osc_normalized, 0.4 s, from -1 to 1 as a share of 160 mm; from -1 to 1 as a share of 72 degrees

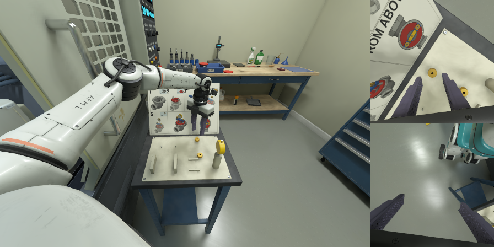R 311 -284 1266, 0 0 -100, 0 100 0, 128. L 611 253 963, 0 0 -100, -25 -97 0, 46. Base. Camera 144 46 1387, 68 42 -60, 52 -85 0

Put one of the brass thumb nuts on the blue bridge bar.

[0.000, 0.000, 0.000, 0.000, 0.000, 0.000, -1.00, -0.005, -0.003, -0.293, 0.000, 0.001, -0.007, 0.28, 0.000, 0.000, 0.000]
